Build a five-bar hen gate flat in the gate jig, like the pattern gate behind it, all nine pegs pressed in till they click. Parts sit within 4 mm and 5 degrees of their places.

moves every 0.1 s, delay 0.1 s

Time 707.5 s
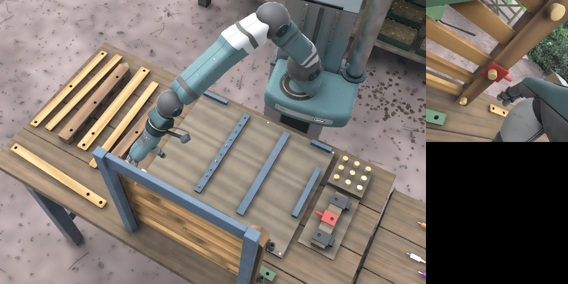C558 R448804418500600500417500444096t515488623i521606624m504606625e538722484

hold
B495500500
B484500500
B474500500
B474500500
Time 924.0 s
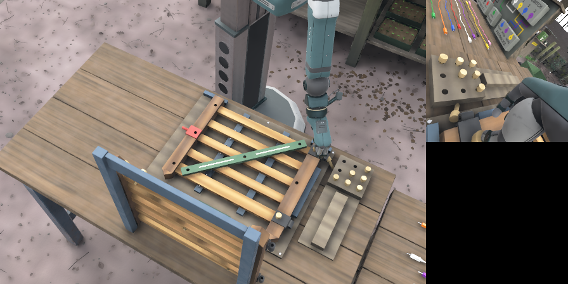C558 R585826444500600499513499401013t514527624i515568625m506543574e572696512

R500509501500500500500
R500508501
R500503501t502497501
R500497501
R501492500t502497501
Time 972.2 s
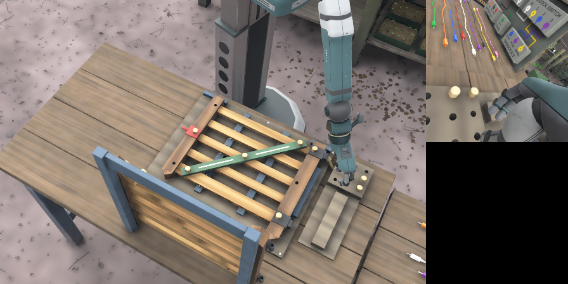C558 R604829423500600500523500403027t515526625i524568626m507568625e581711507

R540515501500494500500
R521521501500497500500
R508515501
hold
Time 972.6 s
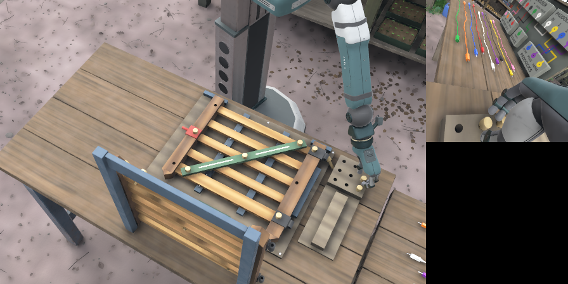C558 R621835423500600500533500406027t515526625i524568626m507568625e589719506

hold
hold
Rt500506500i500494500m500495500
hold
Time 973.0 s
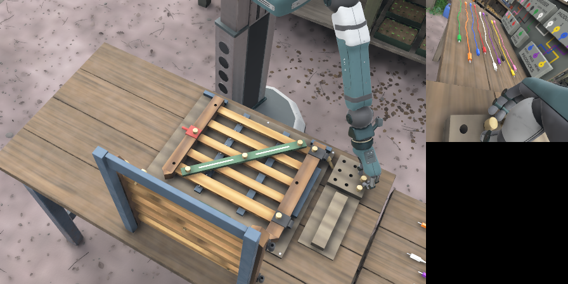C558 R622836423500600499533499406027t515526625i524568626m507568625e589720506

Ri499494500m500494500
Rt500502499i499498499m500498499
Rt500506498i499496499m500497499
Rt500502499i500498499
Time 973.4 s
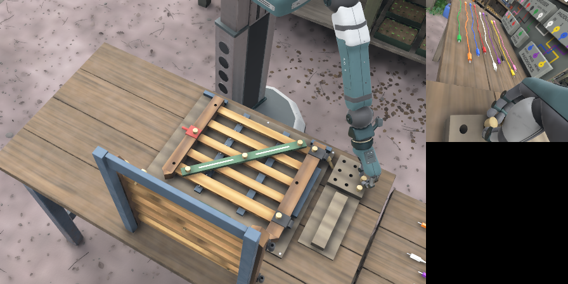C558 R622836423500600499533499406015t515532624i524561625m507562625e589720506

Rt501506498i500496499m500496499
Rt501510497i499494498m499495498
Rt501512497m499495498
Rt501511497
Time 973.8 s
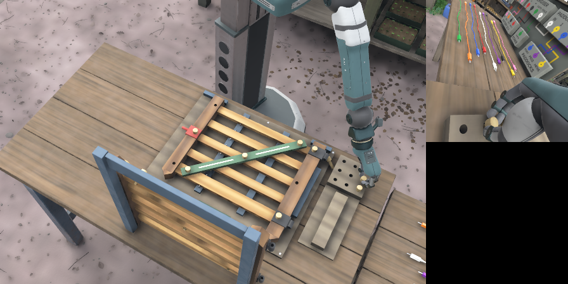C558 R622836423500600499533499406011t515534623i524560625m507561625e589720506

Rt501510497
hold
hold
R497487500500501500500
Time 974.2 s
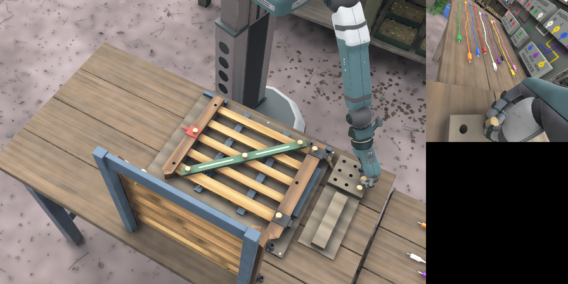C558 R622836423500600499533499406010t515535623i523560625m506560625e589720506

R491476500500502500500
R473475502500504500500
R455480503500507500500
R445486503500509500500
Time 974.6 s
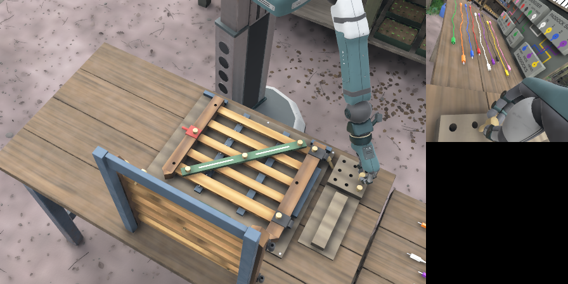C558 R619830423501600499531499405010t515535623i523560625m506560625e586712508

R442490503500509500500
R442492504501509500500
R441492505501510500500
R440492506500510500500
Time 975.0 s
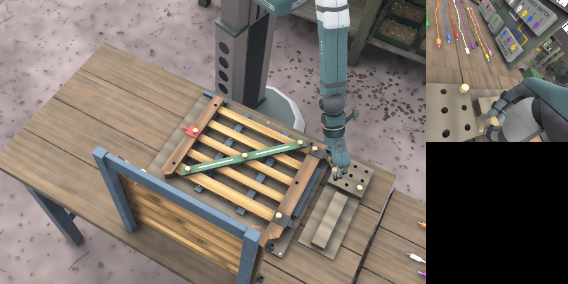C558 R593824425501600499516499401010t515535623i523560625m506560625e575703509

R440493506500510500500
R441494507500510500500
R441494507500510500500
R439495506500510501500
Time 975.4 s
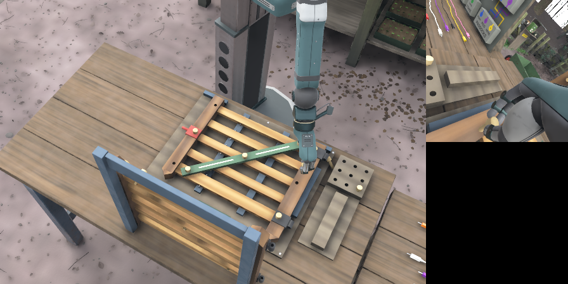C558 R571821428501600499503499400010t515535623i523560625m506560625e563698510

R439496506501511500500
R440497506500511500500
R440498505500510501500
R439499505500510501500
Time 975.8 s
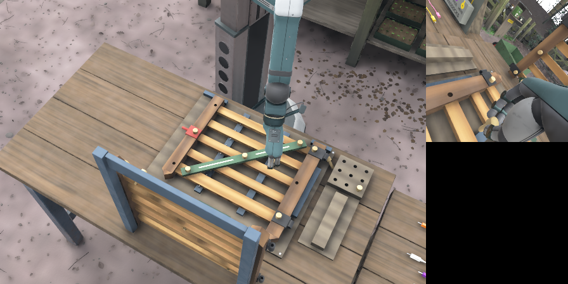C558 R543819431500600499485499401010t515535623i523560625m506560625e551696512

R440500504500511500500
R440501504500511500500t500509497i499494498
R440501504500510500500
R439502505500510501500
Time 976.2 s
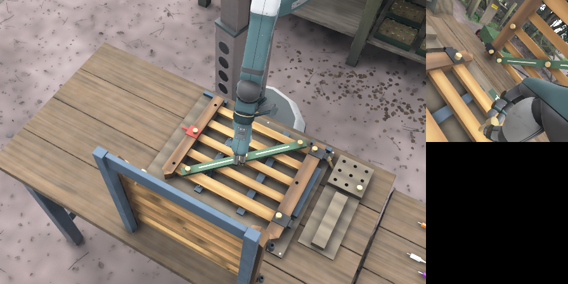C558 R517819432500600499469499405010t515535623i523560625m506560625e539697514

R440503506500510501500
R441503507500510500500
R440503507500509500500
R442503508500509501500
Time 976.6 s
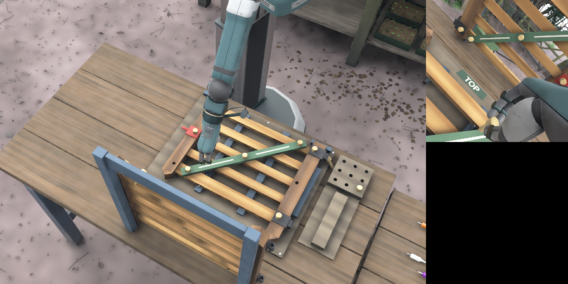C558 R492820435500600499455499411010t515535623i524559625m506560625e528702516

R446504508499508501500
R456503507499507500500
R468502506500505500500
R482501504
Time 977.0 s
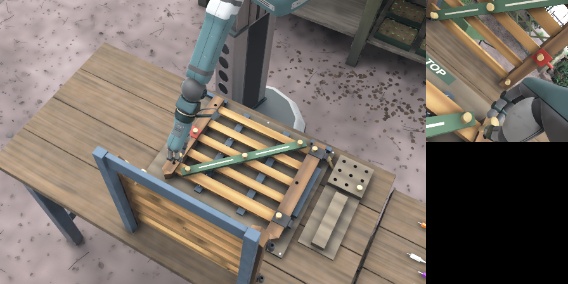C558 R470821438500600499444499417010t515535623i524559625m506560625e518709518

hold
hold
hold
R501506500499499502500
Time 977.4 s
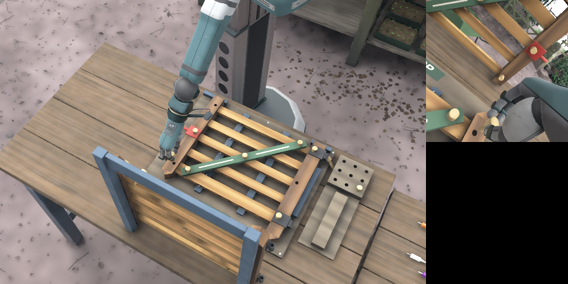C558 R465822438500600499443499418010t515535623i524559625m506560625e516710519

R502512500499497503500
R502511501500497502500
R501507500
R500505500
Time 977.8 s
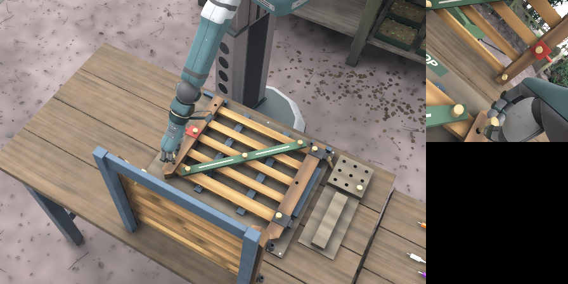C558 R465825439497600499445497416010t515535623i524559625m506560625e516712518

R500505500
R500507500
R500508500
R500505501
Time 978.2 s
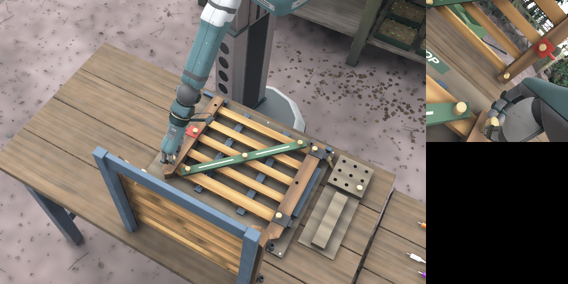C558 R465828438497600499446497416010t515535623i524559625m506560625e516714517

hold
Rt500507498i499496499
Rt499505499i499497499m501496499
Rt500504499m501497499
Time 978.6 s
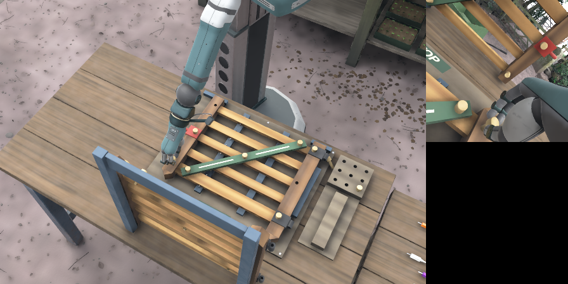C558 R465829439497600499445497416009t515535623i523559625m506560625e515715517

Rt500502500i500499500m500499500
Rt501500500i500501500m499501500
Rt500498500i500504500m499503500
Rt500496500i500506500m500505500
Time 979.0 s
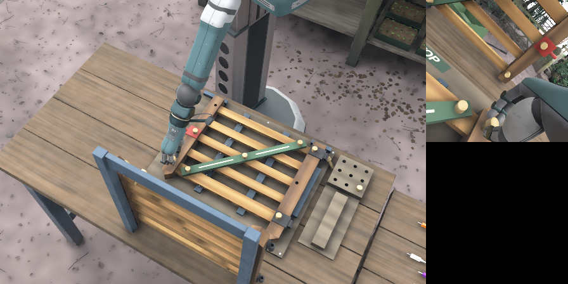C558 R465829439497600499445497416011t515534624i524559625m506561625e515715517

Rt500493500i500507500m500506500
Rm501504500
hold
R500498500
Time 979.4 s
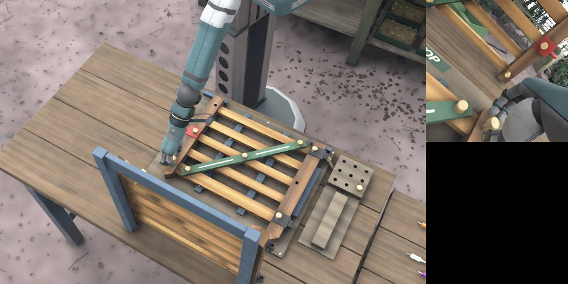C558 R465829439497600499445497416024t515528624i523566625m506567625e515715517

R500490500
R499483498500500500500
R492486491500502498500
R487495485501503497500i500501501
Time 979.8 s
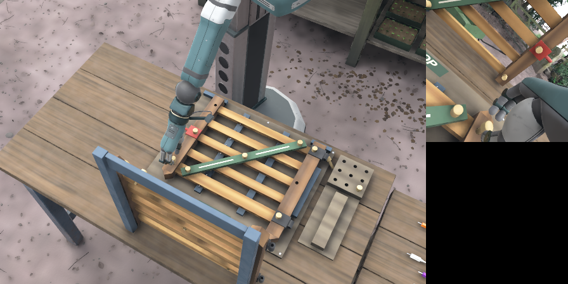C558 R465824438497600499445497416026t515526624i524567625m506567625e516713518

R490504489501502498500
R496509495500501499500
R501512500
R502514501
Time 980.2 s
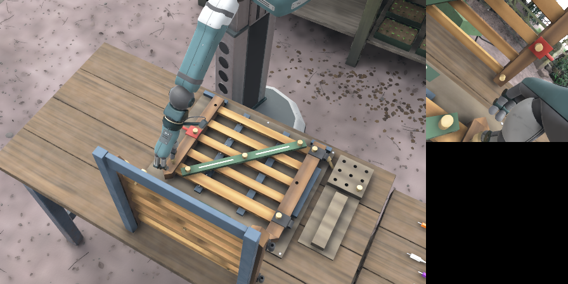C558 R462826434500600499443499418026t515527624i524568626m506567625e515718517

R501513500t500499501
R500508500t500498501
hold
hold
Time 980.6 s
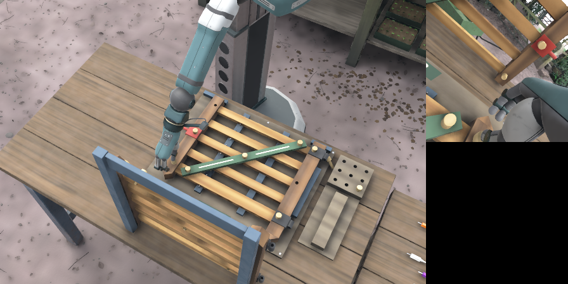C558 R462828434500600499443499418025t515527624i524568626m506567625e514720516

R500512501t500497501
R500517501
R501521501t500496501
R501524501
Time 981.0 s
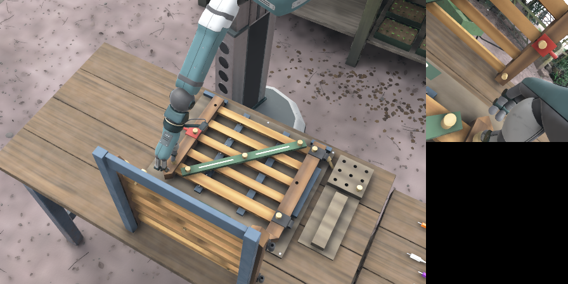C558 R462830434500600500443500418026t515527624i524568626m506567625e514721516

R501516501
Rt501498501
R501516502
hold
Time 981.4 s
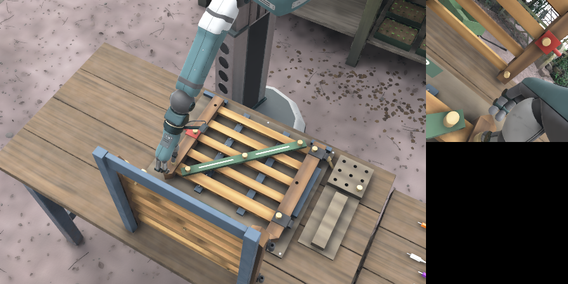C558 R462831434500600500443500418027t514526624i524568626m506567625e514723516

R501514502
R502504503
R507494503500499501500t502497502
R526491498500496501500t502495502
R546492494499493501500t501499500
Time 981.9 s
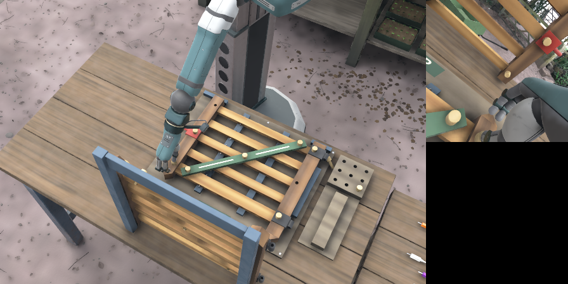C558 R463830434501600500443501418028t515525625i524568626m506567625e515721516

R557497491499491501500t500502499
R559501490500490500500
R559501491500490500500t499502499
R560501492500491500500
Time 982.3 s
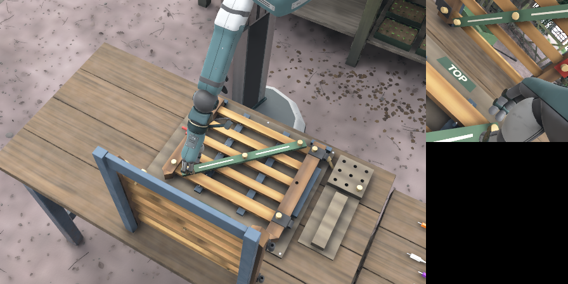C558 R482828431499600499452499412028t516525625i524568626m506567625e524713513

R562500493500490499500
R561501494501490499500
R561501493500490500500
R561501494500490500500
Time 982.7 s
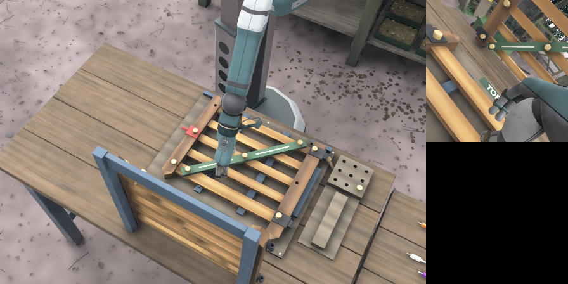C558 R507828428499600500466499406027t515526624i524568626m506567625e536708510

R561501494500490500500
R561501493500490499500
R561501492500490499500
R561500492500490500500
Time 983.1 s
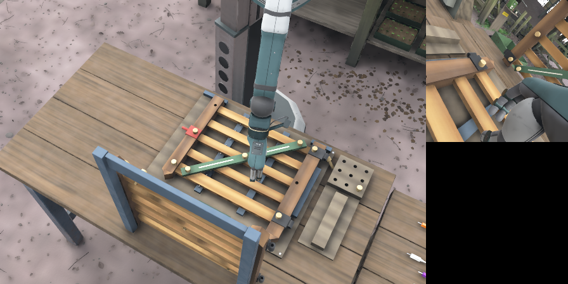C558 R533829426499600499481499402027t515526624i524568626m506567625e548707507

R561501492500489500500
R561501492500490500500
R561501491500490499500
R560500491500490500500
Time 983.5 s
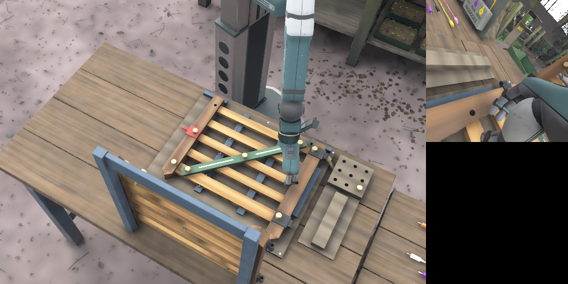C558 R562829422500600499498499400027t515526624i524568626m506567625e560708506

R561501492500490500500
R561501492500490500500
R560501493500491500500
R560501495500491499500
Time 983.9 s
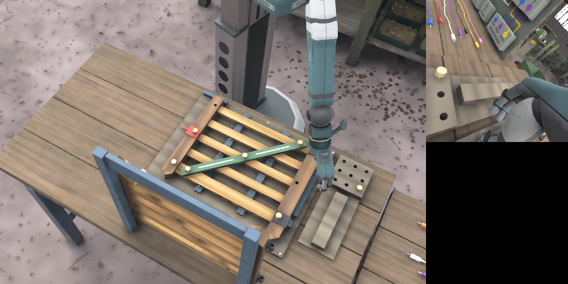C558 R588829418500600500514500401027t515526624i524568626m506567625e572712505

R559503496499491499500
R554506496499492500500
R537514498500494500500
R518520499
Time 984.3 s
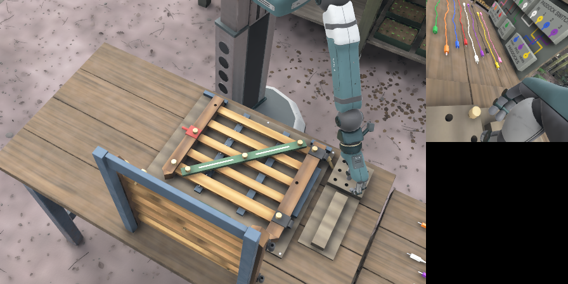C558 R612831415500600500527500404027t515526624i524568626m506567625e584719505

R506514500
R502505500
hold
hold
